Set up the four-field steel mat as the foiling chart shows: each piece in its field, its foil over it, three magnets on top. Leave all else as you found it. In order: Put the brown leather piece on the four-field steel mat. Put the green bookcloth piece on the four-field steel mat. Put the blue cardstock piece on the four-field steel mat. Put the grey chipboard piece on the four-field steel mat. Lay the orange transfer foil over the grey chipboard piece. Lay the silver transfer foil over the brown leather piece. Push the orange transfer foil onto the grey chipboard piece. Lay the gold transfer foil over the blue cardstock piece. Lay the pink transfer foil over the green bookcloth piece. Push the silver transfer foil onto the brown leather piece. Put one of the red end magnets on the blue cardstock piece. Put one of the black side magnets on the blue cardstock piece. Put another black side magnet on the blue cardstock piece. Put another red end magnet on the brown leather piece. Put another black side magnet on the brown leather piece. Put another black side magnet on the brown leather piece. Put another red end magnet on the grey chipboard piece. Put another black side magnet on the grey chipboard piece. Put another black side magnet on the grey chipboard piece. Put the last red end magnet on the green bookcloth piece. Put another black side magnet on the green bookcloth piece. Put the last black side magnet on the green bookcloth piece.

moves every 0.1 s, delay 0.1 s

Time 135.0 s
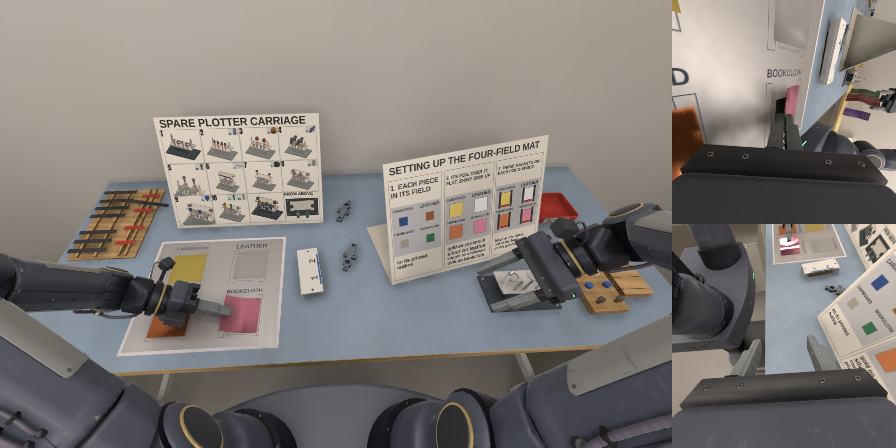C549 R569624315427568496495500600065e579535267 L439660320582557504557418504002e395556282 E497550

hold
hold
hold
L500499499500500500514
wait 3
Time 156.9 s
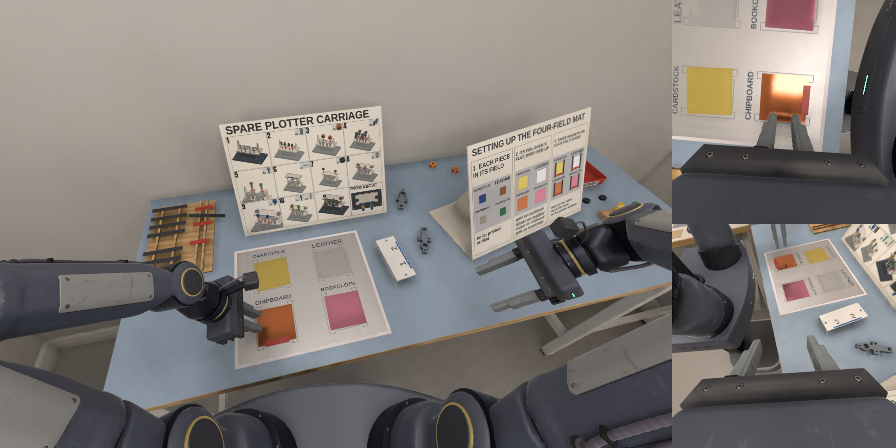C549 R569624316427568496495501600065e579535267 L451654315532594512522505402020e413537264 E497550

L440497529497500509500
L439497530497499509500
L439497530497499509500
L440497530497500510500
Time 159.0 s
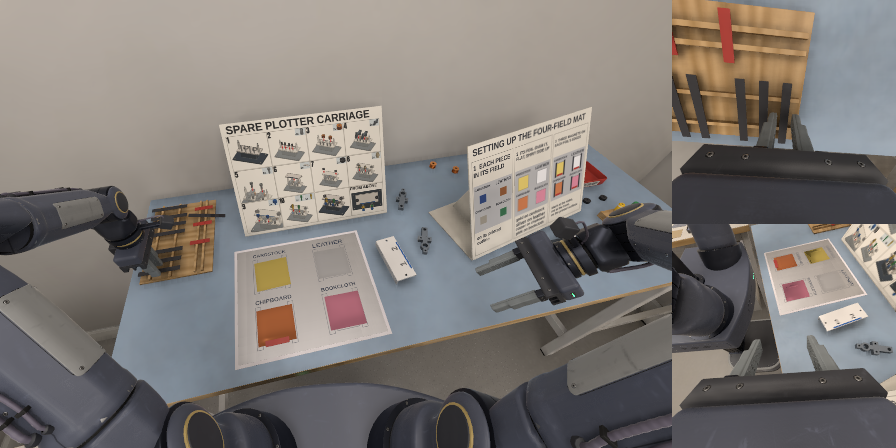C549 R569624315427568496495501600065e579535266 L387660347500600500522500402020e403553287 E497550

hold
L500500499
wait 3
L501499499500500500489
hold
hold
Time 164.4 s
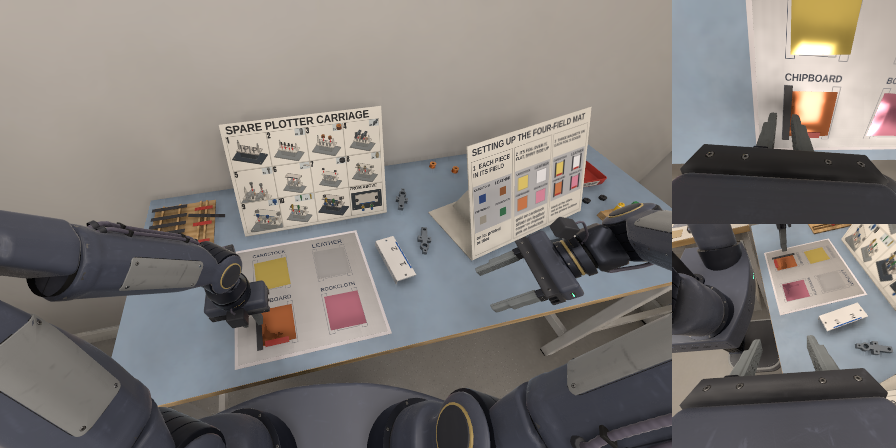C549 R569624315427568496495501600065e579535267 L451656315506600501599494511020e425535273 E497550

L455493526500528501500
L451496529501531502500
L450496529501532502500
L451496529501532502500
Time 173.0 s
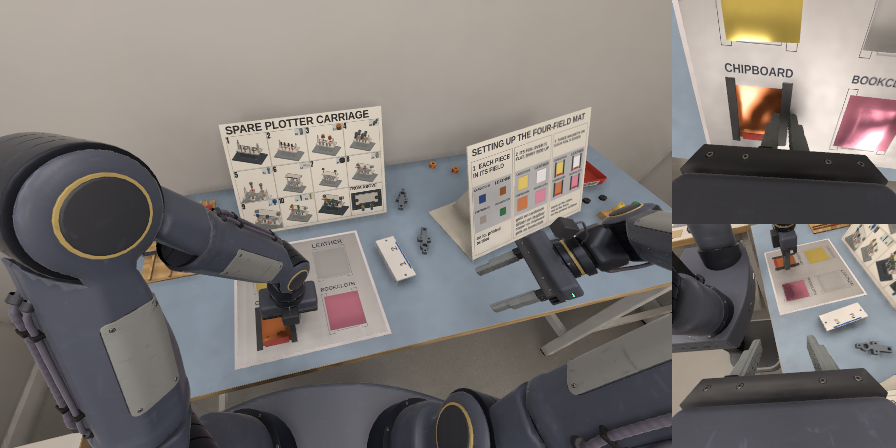C549 R569624315427568496495501600065e579535267 L474664316494600499597506522020e451537287 E497550

hold
L498494500
L497484501500501500500
L491478507501506499500
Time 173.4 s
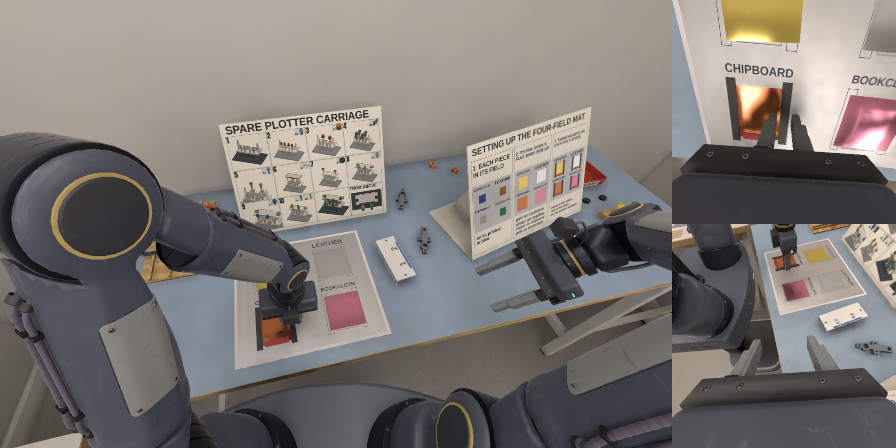C549 R569624315427568496495501600065e579535267 L474662316494600499598506521020e449536285 E497550

L481481514501513499500
L471488523502519498500
L464493530503525497500
L459495534503528497500
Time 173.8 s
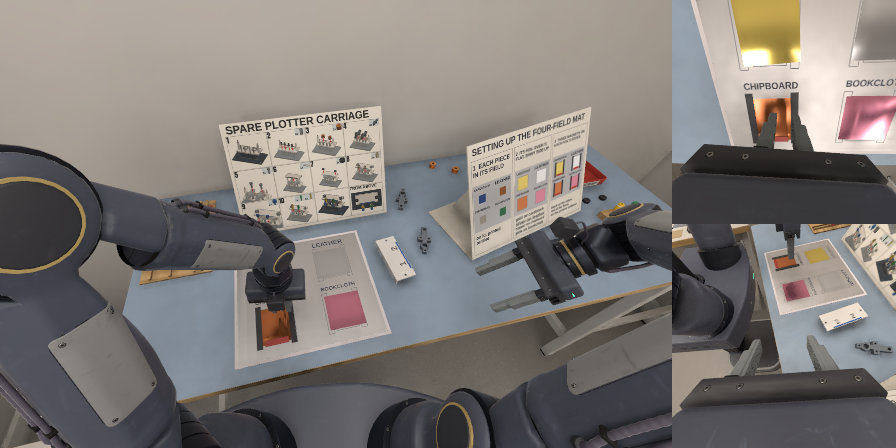C549 R569624315427568496495501600065e579535267 L467656322496600501600504506020e441536282 E497550

L458495534503529497500
L457496534503529497500
L457496534504530497500
L459496533504529497500
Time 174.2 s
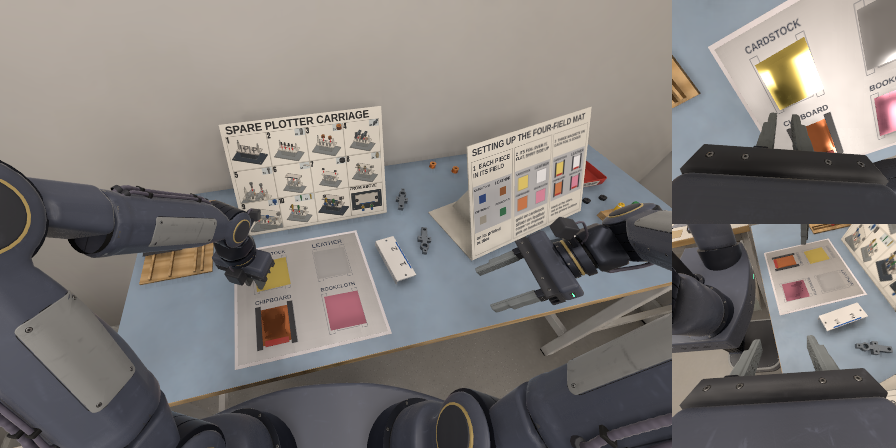C549 R569624315427568496495501600065e579535267 L450654336503600505594499466020e427538283 E497550

L459495534504529497500
L459495533503529497500
L458496533503530497500
L458496534503530497500
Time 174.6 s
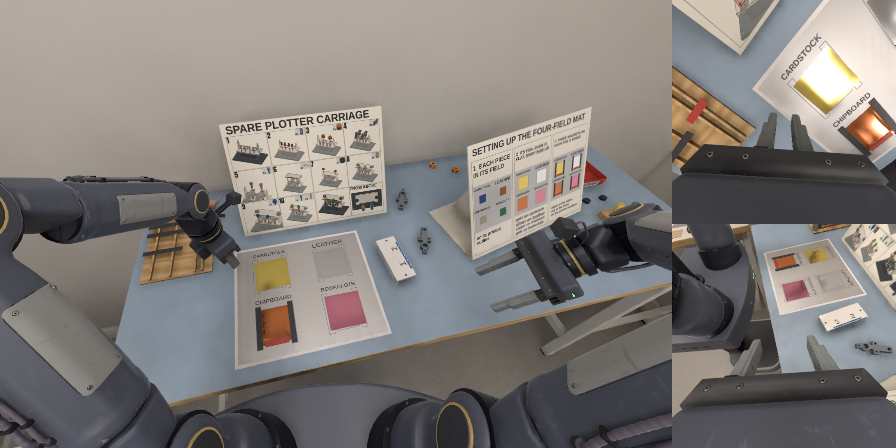C549 R569624315427568496495501600065e579535267 L432652352511599507569497427020e414546288 E497550

L458496534504530497500
L461497531504528497500
L463499529503526497500
L471504522502521498500
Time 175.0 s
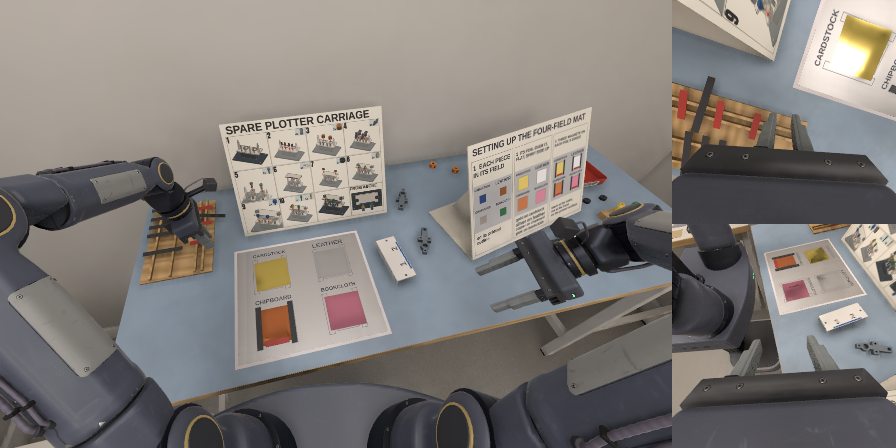C549 R569624315427568496495501600065e579535266 L415651366519598505534499406020e404557295 E497550

L484511512502512499500
L494513504
L499508501501501500500
hold
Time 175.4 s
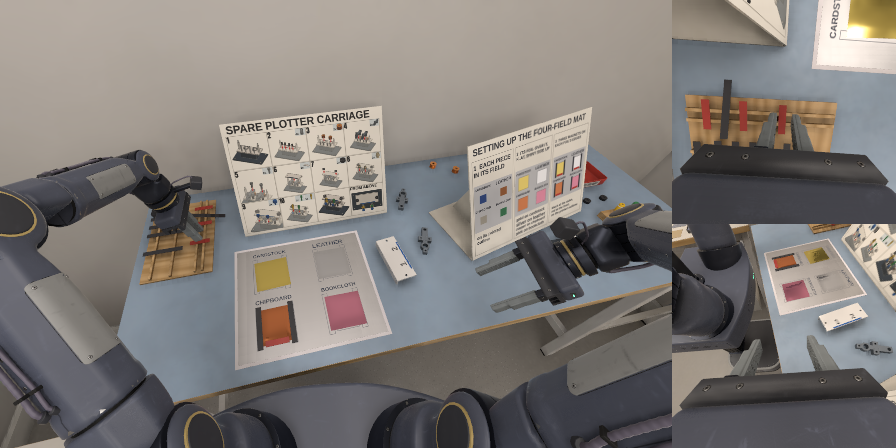C549 R569624315427568496495501600065e579535266 L409655371521598504519500402020e402562299 E497550

L500500499
L500500499
hold
hold
L500501499501500496500
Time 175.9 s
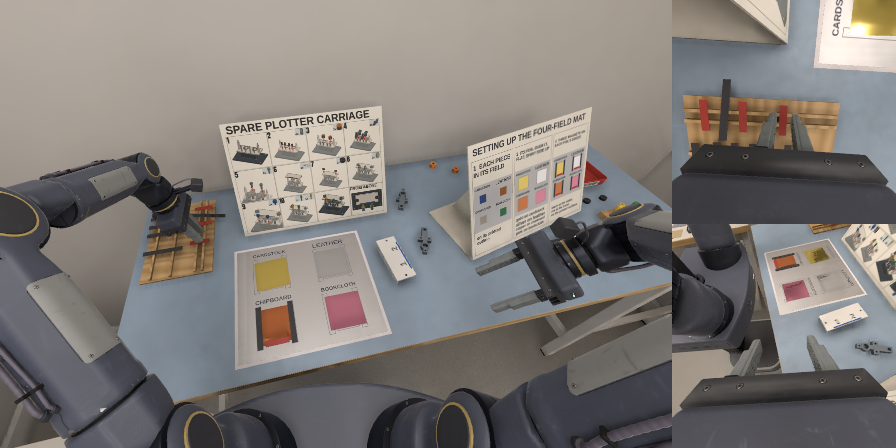C549 R569624315427568496495501600065e579535266 L409656371521598504519500402020e402562299 E497550

L499503499502499492500
L498504499502498490500
L500504499502498489500
L500505499502498490500
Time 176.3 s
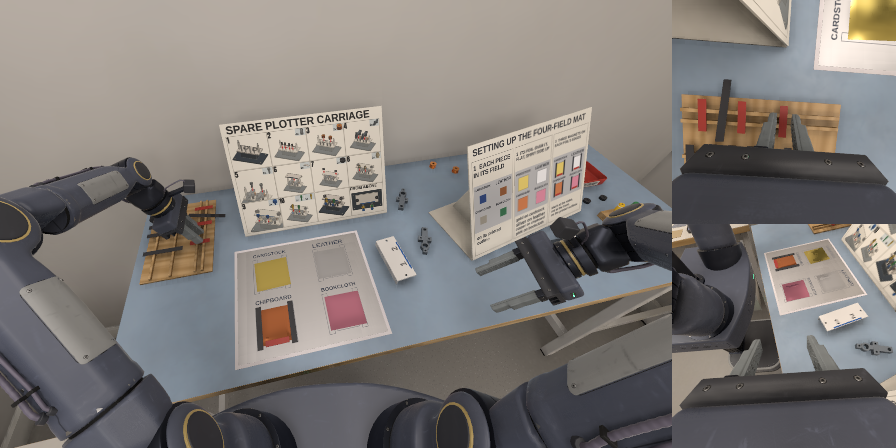C549 R569624315427568496495501600065e579535266 L408657371534594507521500402020e397566297 E497550

L500506499502499492500
L500507499502499495500
L500507499
L500504499500500499500
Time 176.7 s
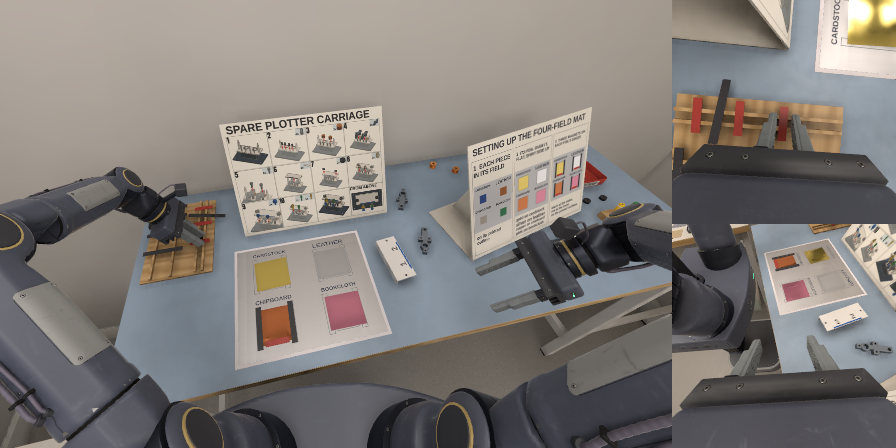C549 R569624315427568496495501600065e579535266 L408660371541591510522500403020e394569297 E497550

L500502499
L500500499
hold
hold
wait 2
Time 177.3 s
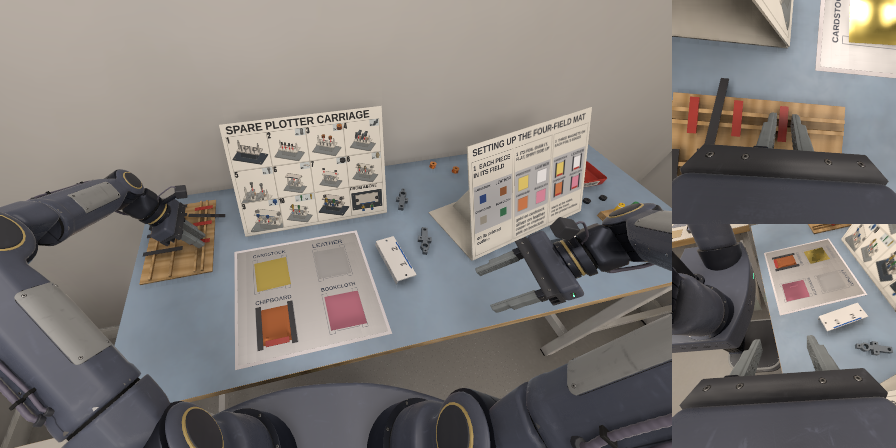C549 R569624315427568496495501600065e579535266 L408661371541591509522500402020e393570297 E497550

L501499499
hold
hold
hold
L500499499500500500489
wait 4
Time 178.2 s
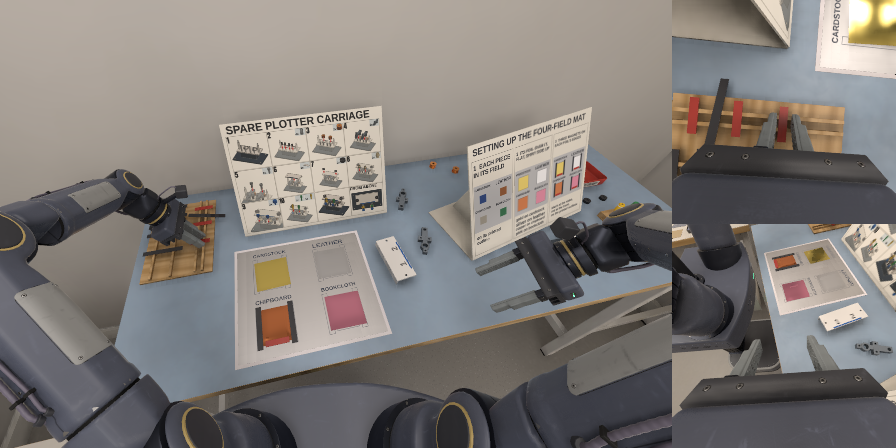C549 R569624315427568496495501600065e579535266 L408661371541591509522500402018e393570297 E497550

hold
L502494498
L504485497
L513481492
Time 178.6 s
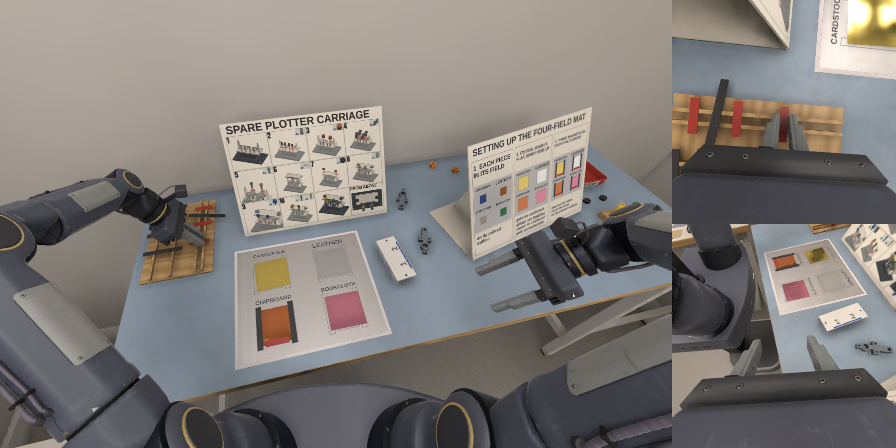C549 R569624315427568496495501600065e579535266 L409660370541591509522500402012e394569297 E497550

L526486485501500500500
L539492478
L550496472
L555498468501500500500
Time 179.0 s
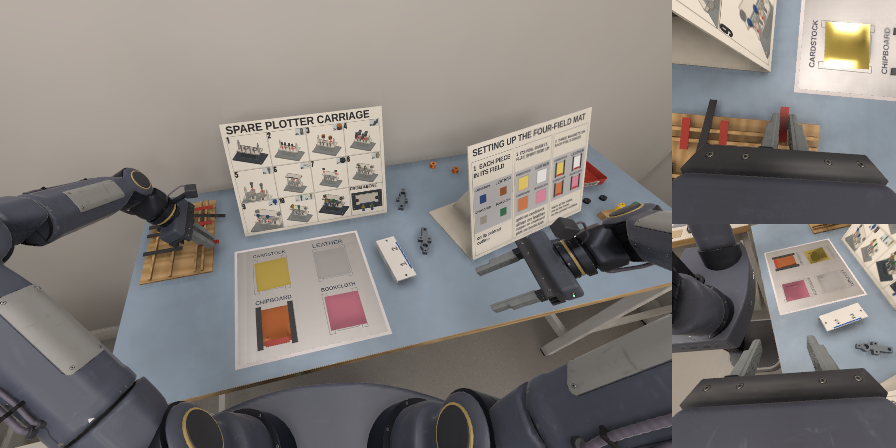C549 R569624315427568496495501600065e579535266 L424655362541591510522501403012e398559290 E497550

L556498467
L555498468501500500500
L556498468
L556499467501501500500
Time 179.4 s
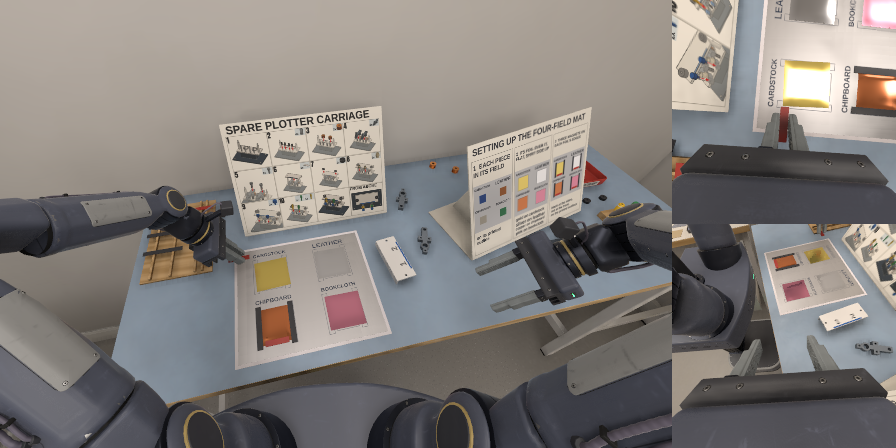C549 R569624315427568496495501600065e579535267 L446654349541591512522502403012e404550286 E497550

L556498467
L555498467501500500500
L555498468
L556498467501500500500
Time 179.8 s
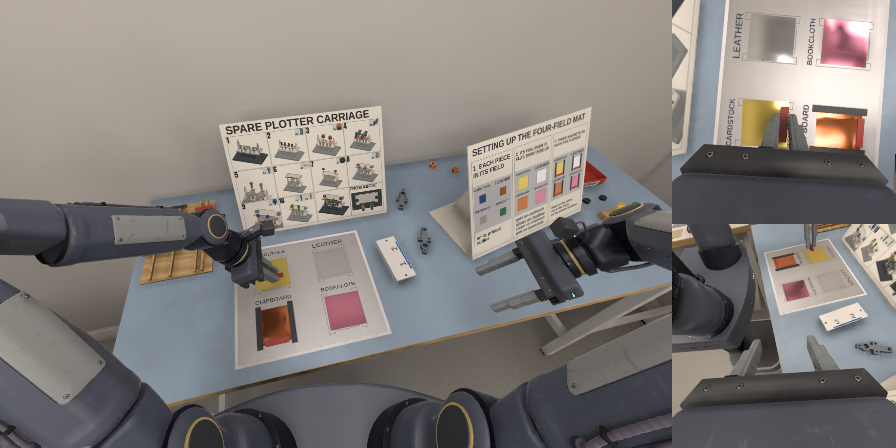C549 R569624315427568496495501600065e579535267 L469654336540591513522504403012e413544285 E497550

L555498468
L554499468
L556499467501500500500
L553499469
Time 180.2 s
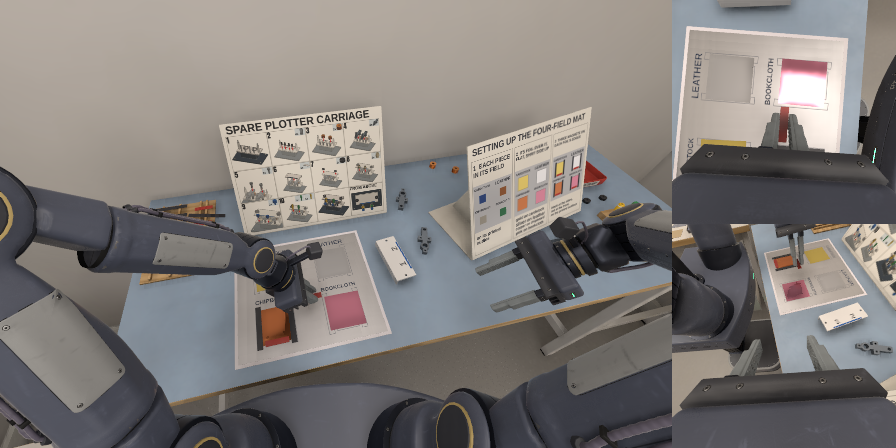C549 R569624315427568496495501600065e579535267 L492654323540591514522505403012e429540286 E497550

L551500471
L538506478501501499500
L521513487
L508514493
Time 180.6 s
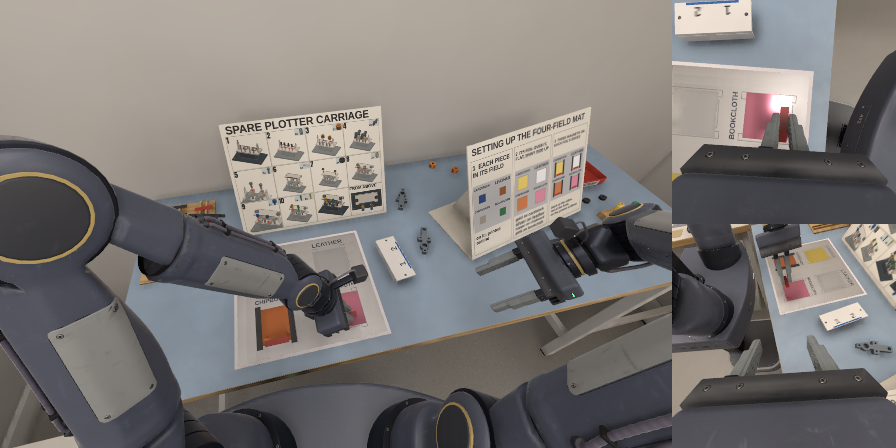C549 R569624316427568496495501600065e579535267 L508656315540590515522506403012e446538287 E497550

L502508497500500500500
hold
L500500499
hold
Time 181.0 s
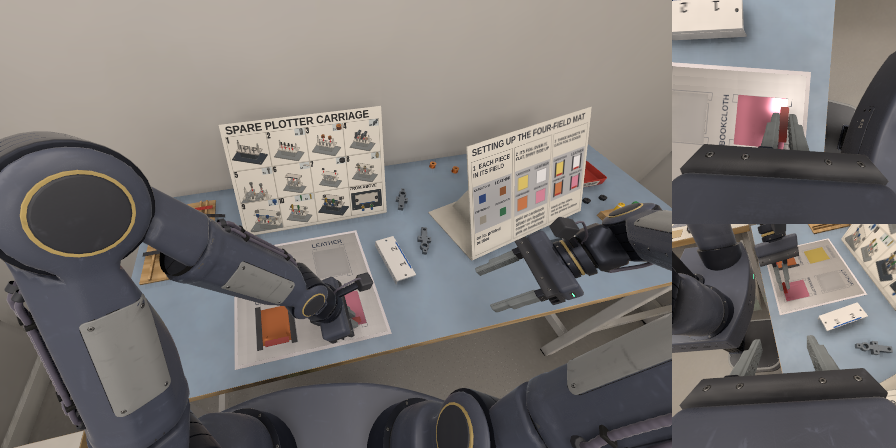C549 R569624315427568496495501600065e579535267 L509659314540590515522506403012e449538289 E497550

hold
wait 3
L498500499
hold
hold
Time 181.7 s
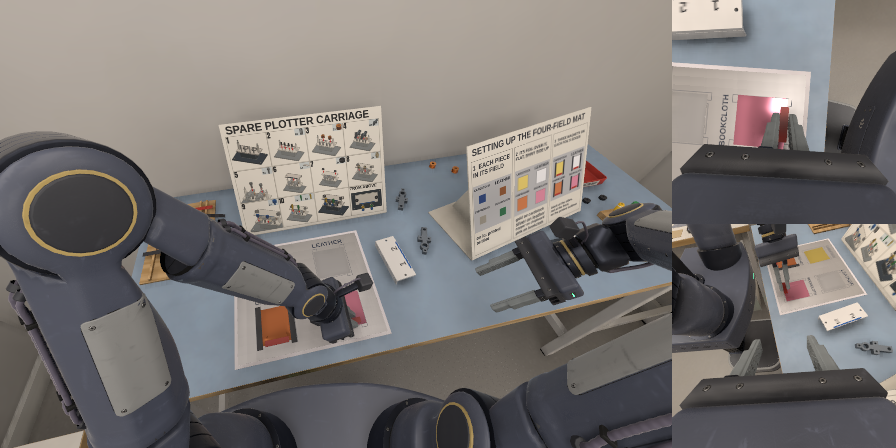C549 R569624315427568496495501600065e579535267 L509659314540590515522506403012e449538289 E497550

hold
L498504498
L497508499
L497509499
L498507499
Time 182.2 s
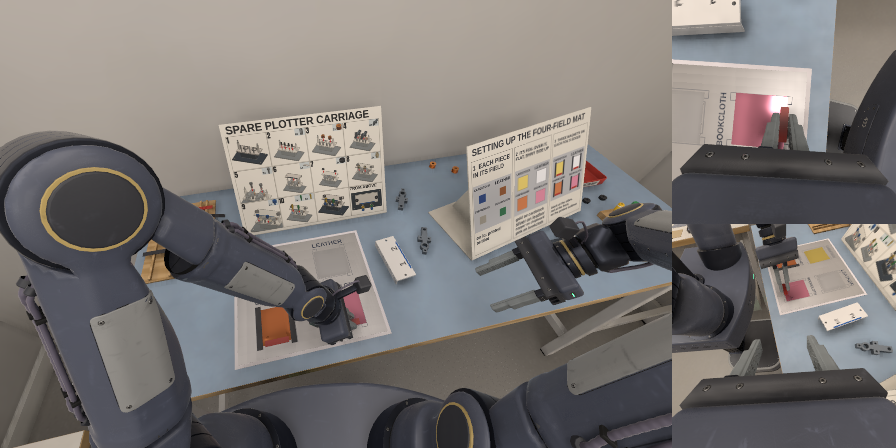C549 R569624315427568496495501600065e579535267 L508662314540590514522506403012e450539291 E497550

L498504499
hold
L499500499
hold
hold
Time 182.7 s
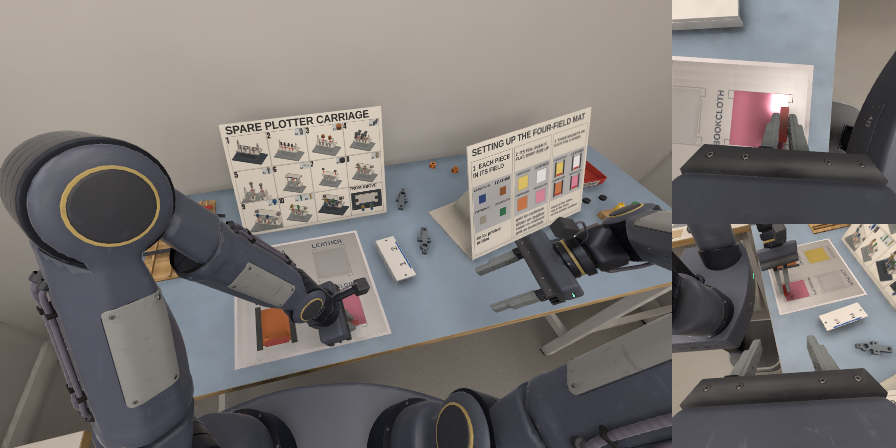C549 R569624315427568496495501600065e579535267 L508663314540590515522506403012e451540292 E497550

hold
L499499499500500500508
hold
hold
hold
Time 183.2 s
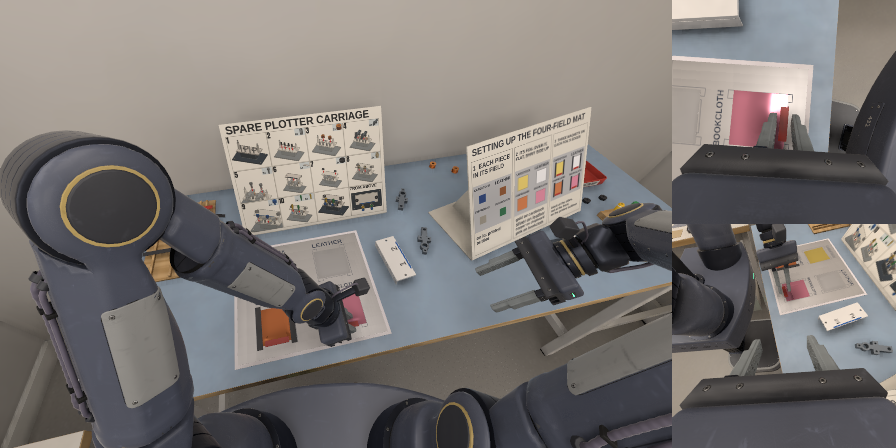C549 R569624315427568496495501600065e579535267 L508663314540591515522506403020e451540292 E497550

L498494500
L496483501
L487479504500500501500
L472482510499500503500
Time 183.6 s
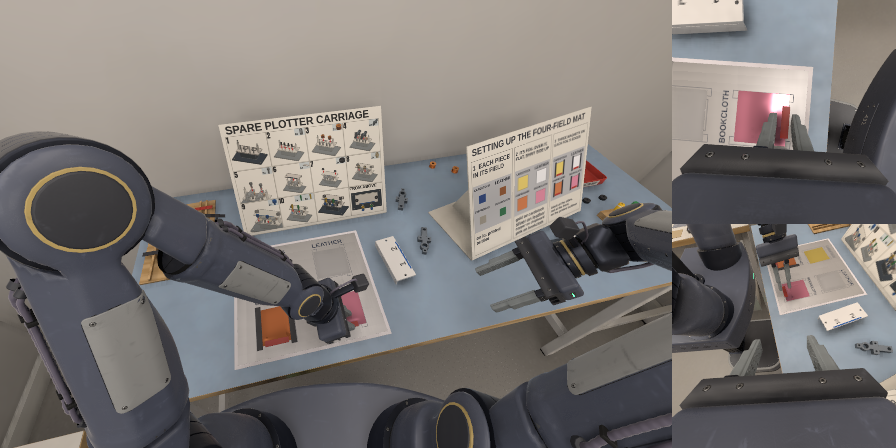C549 R569624315427568496495501600065e579535267 L507659314540591515522506403020e448539290 E497550

L456490516498500504500
L445495521498500505500
L440497522498500506500
L438497523498499506500e470502487
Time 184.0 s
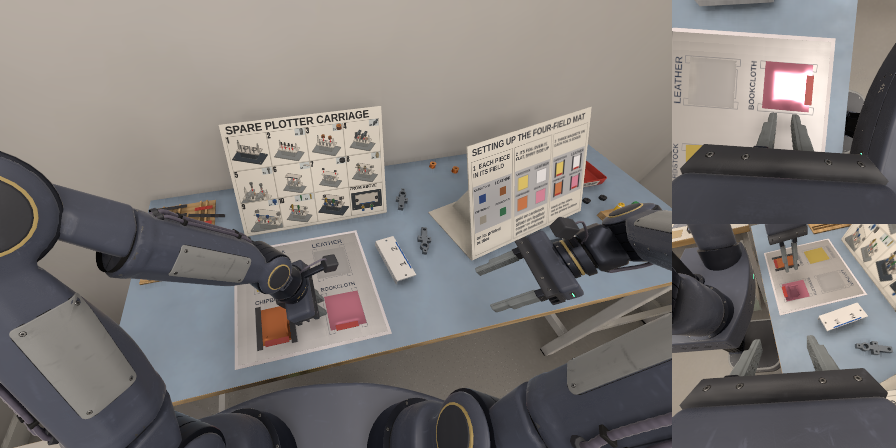C549 R569624315427568496495501600065e579535267 L485655323533594512521505402020e427539284 E497550

L439497522498499506500
L438498523498500506500
L437498524498500506500
L438498524498500506500
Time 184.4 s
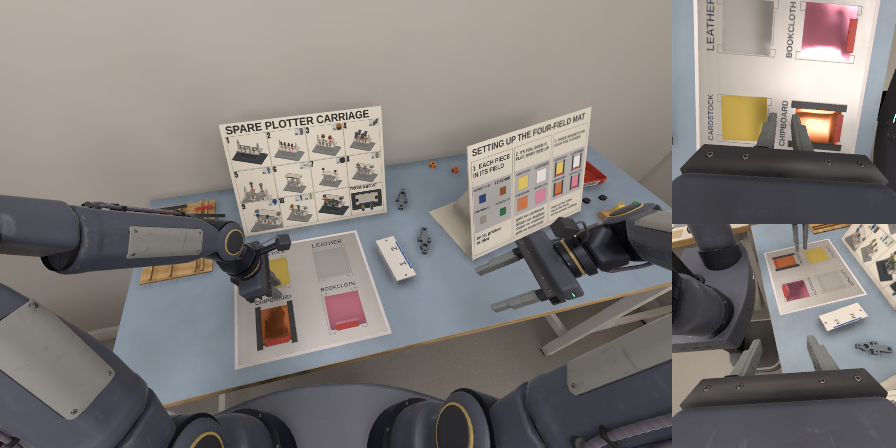C549 R569624315427568496495501600065e579535267 L463654331527596509521504402020e420540281 E497550

L439497523498500507500
L438497523498500507500
L437497523498499507500
L438498523498499506500
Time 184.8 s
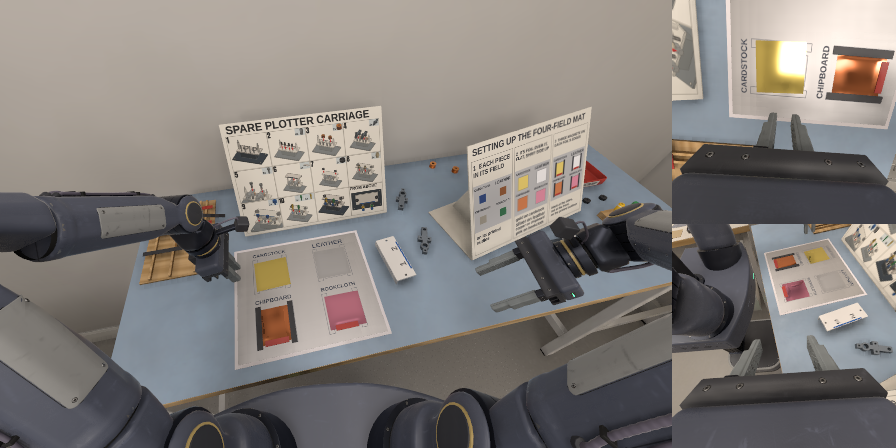C549 R569624315427568496495501600065e579535267 L434652342517598506521502402020e414543281 E497550

L437498524498500506500
L438497524498500506500
L438497523498499507500
L438497523498499507500
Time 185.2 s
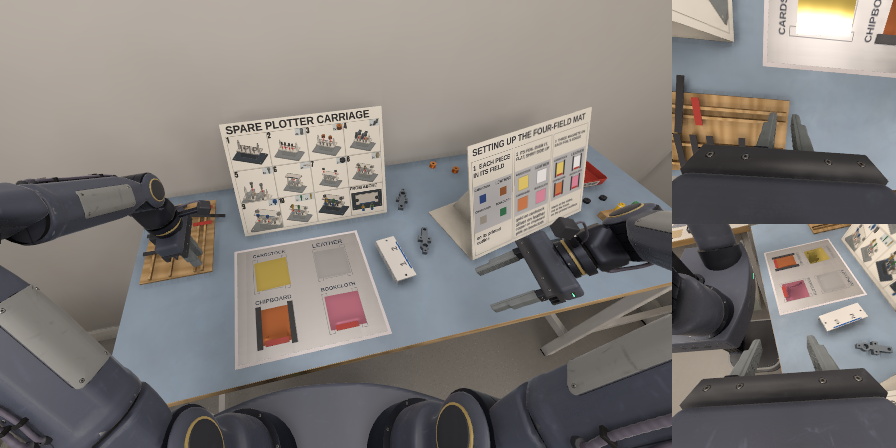C549 R569624315427568496495501600065e579535266 L412652351510599503522501402020e410547285 E497550

L440498522498500506500
L445499521499500506500
L456505516499500505500
L475512509
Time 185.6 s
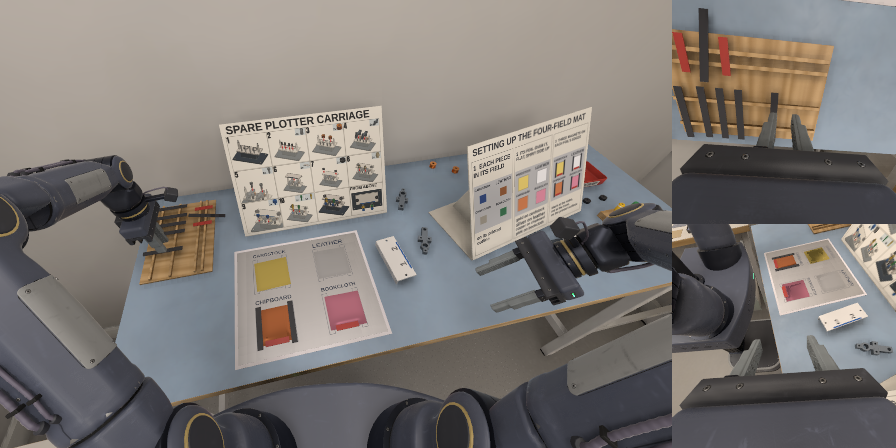C549 R569624315427568496495501600065e579535266 L388651360502600500522500402020e405554293 E497550

L490514503
L497509501501500501500
hold
hold
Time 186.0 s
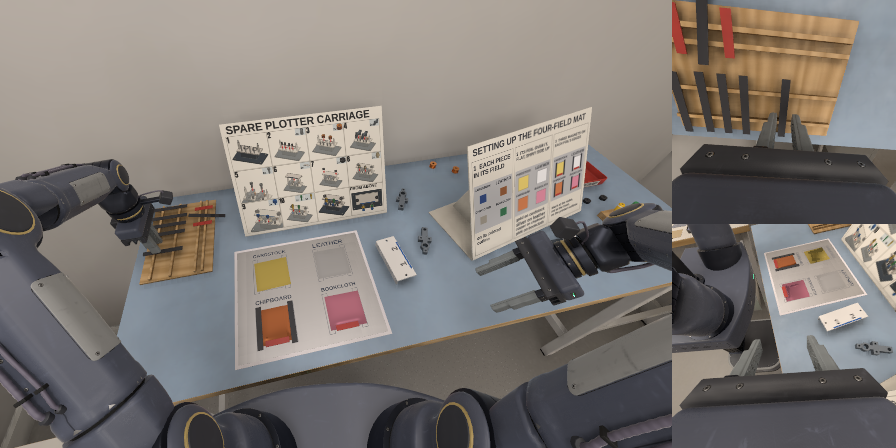C549 R569624315427568496495501600065e579535266 L383656362500600500522500402020e403559296 E497550

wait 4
L501500499
hold
hold
hold
L501506500
L502512500
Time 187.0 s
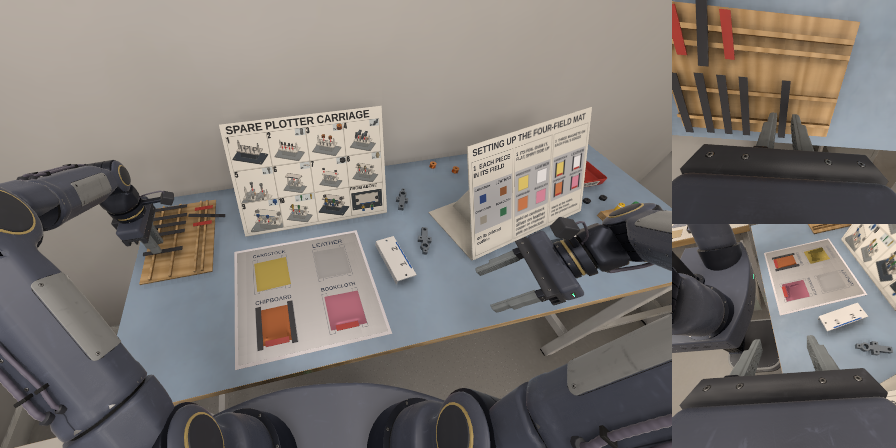C549 R569624315427568496495501600065e579535266 L384656362500600500522500402020e403559297 E497550

L501514499
L500509499
L500505499
L501502499
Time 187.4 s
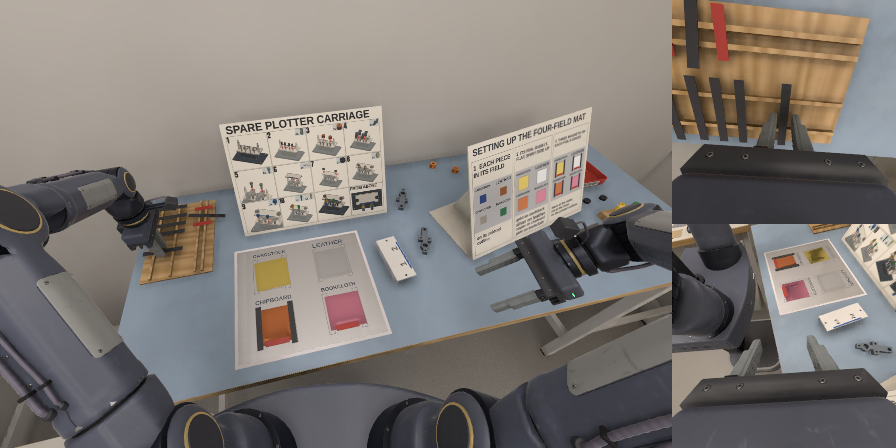C549 R569624315427568496495501600065e579535266 L384661362500600500522500402020e403561298 E497550

hold
hold
hold
L500499499500500500489
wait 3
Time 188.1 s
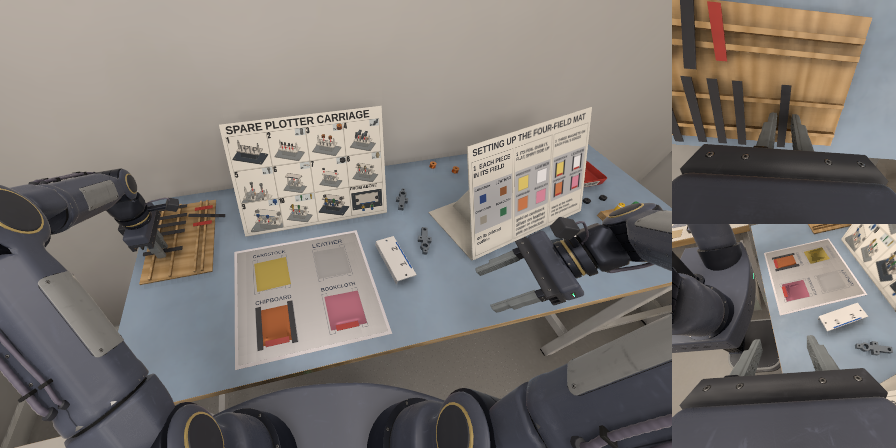C549 R569624315427568496495501600065e579535266 L384662362500600500522500402020e403561298 E497550

hold
hold
L502494499
L504485498500499500500
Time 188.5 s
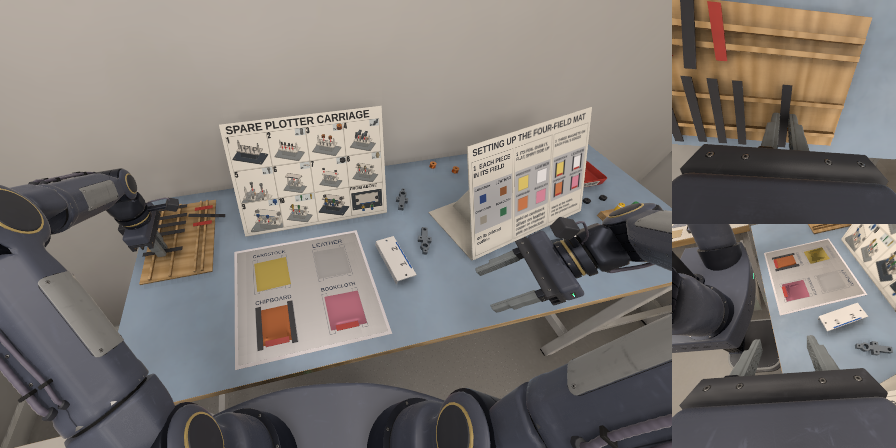C549 R569624315427568496495501600065e579535266 L384662362500600500522500402012e403561298 E497550

L514481494500494500500
L528486488500488500500
L544493483500482499500
L554497479499478499500
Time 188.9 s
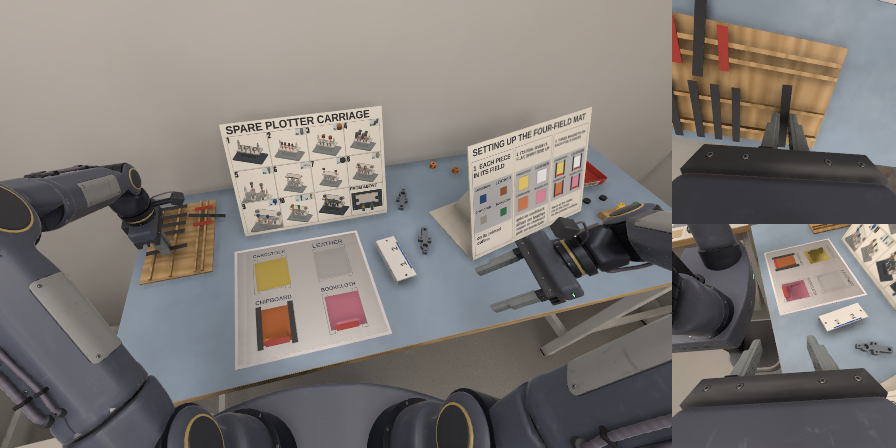C549 R569624315427568496495501600065e579535266 L392656359500600500533500405012e406556295 E497550

L561498477499476499500
L563498476499475499500
L560498476499475499500
L560498476499475498500
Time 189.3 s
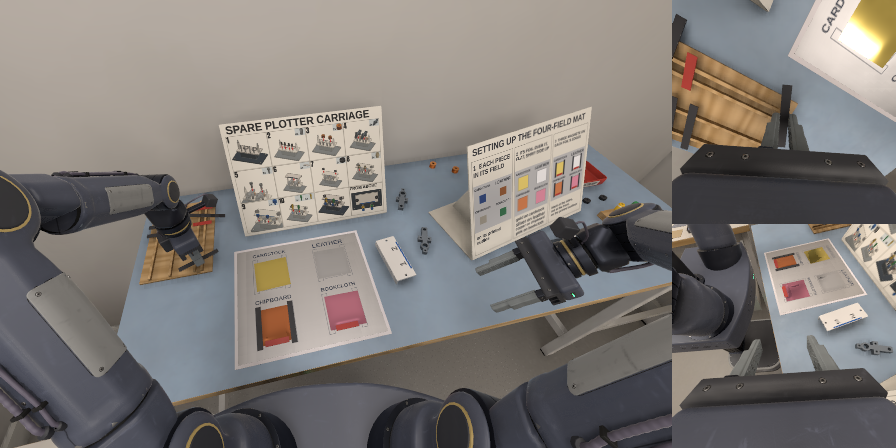C549 R569624315427568496495501600065e579535266 L417655350501600499563499422012e415547291 E497550

L561499476500475498500
L561499476500475499500
L561499476499475499500
L562498476499474498500
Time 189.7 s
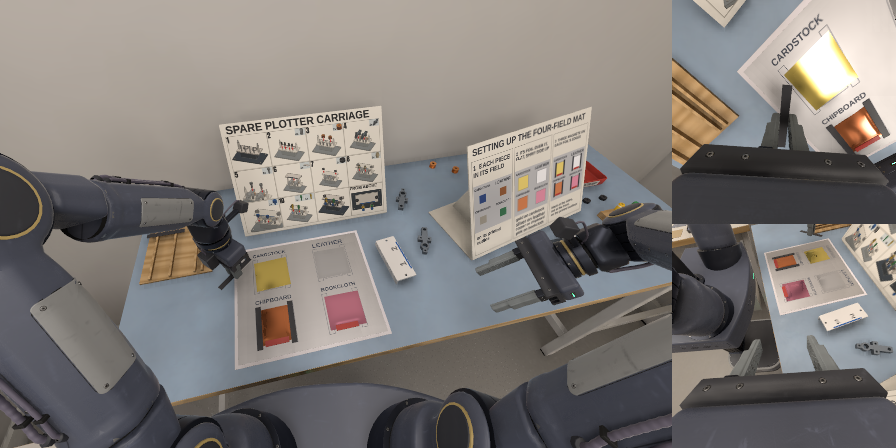C549 R569624315427568496495501600065e579535267 L442655341503600500586498449012e425541287 E497550

L560498477499475498500
L561499477499475498500e535492497
L561499476499475499500e538493497
L561499476499474499500e538495495
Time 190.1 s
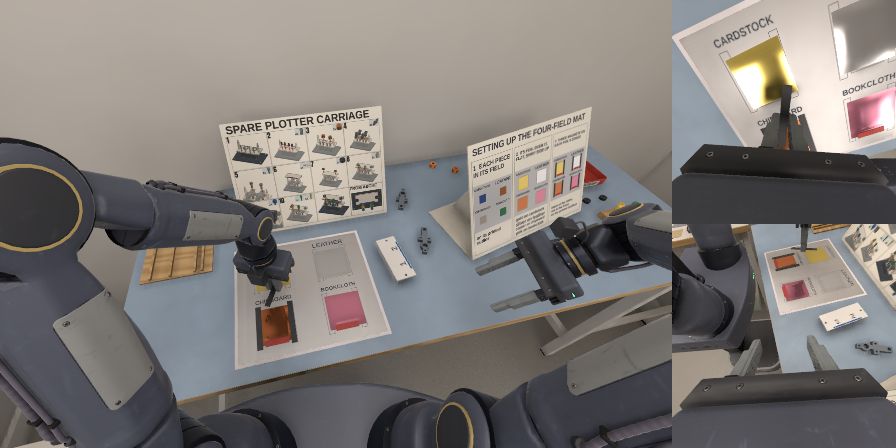C549 R569624315427568496495501600065e579535267 L470655330504600500599496486012e442537285 E497550

L559499477499475498500
L555501479500477498500
L541506484500483499500
L524513490500490499500
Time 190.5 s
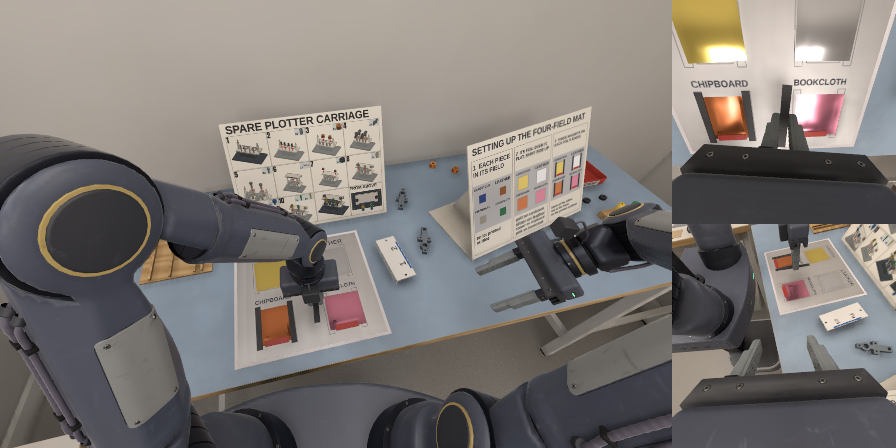C549 R569624315427568496495501600065e579535267 L492656322505600501598495518012e457536283 E497550

L510514496500495499500
L502509498
hold
L499500499
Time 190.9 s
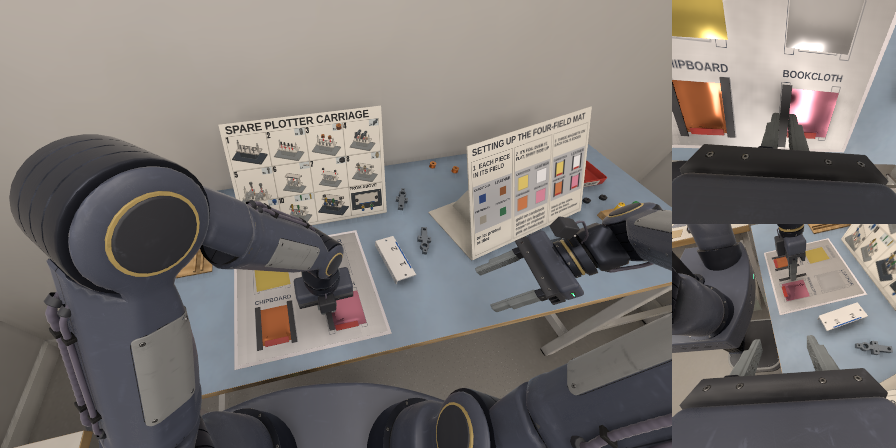C549 R569624315427568496495501600065e579535267 L495660321505600502597494522012e461538285 E497550

hold
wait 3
L498500499
hold
hold
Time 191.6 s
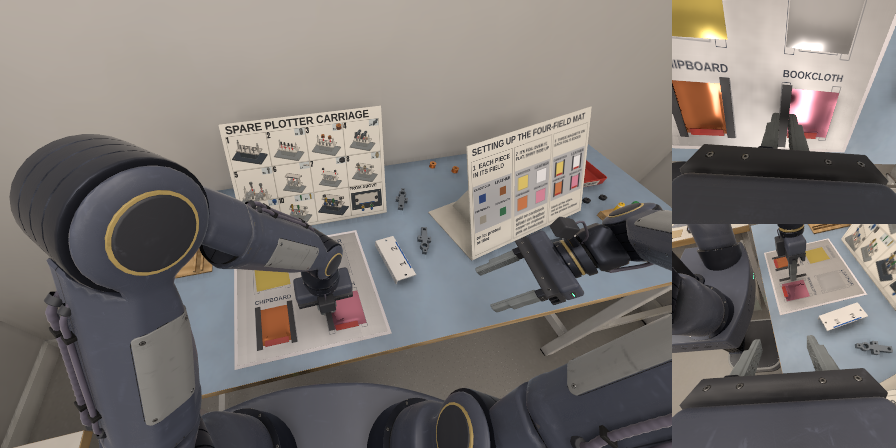C549 R569624315427568496495501600065e579535267 L494660321506600502597494522012e461538285 E497550

L499499499
hold
L499500499
L500504499
L500508499
L500509498
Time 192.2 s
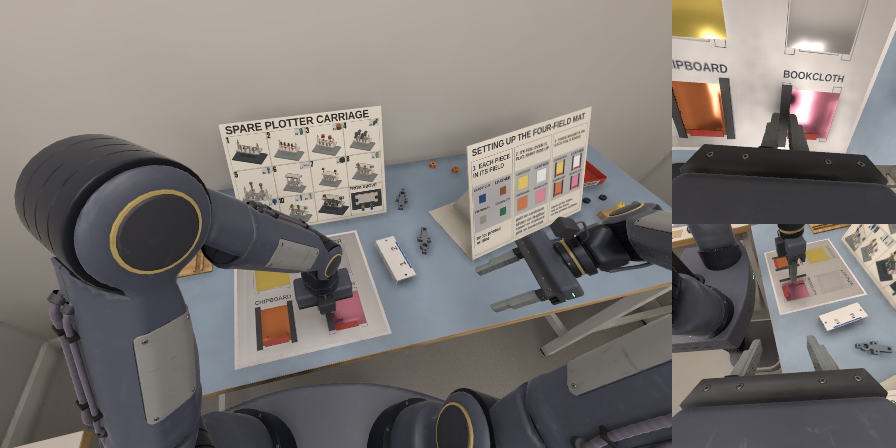C549 R569624315427568496495501600065e579535267 L495661321506600502597494522012e461538286 E497550

L499507499
L499504499
hold
hold
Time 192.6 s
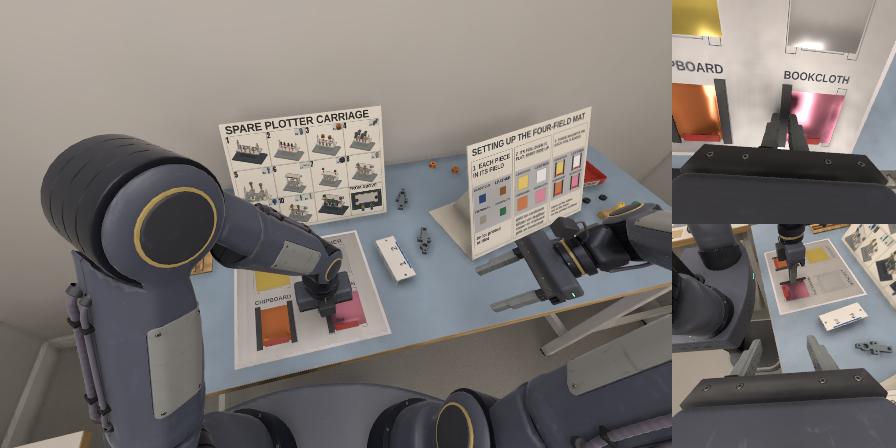C549 R569624315427568496495501600065e579535267 L495664321506600502597494522012e463539288 E497550

hold
L500499499500500499508
hold
L499500499500500500500
hold
L498494500
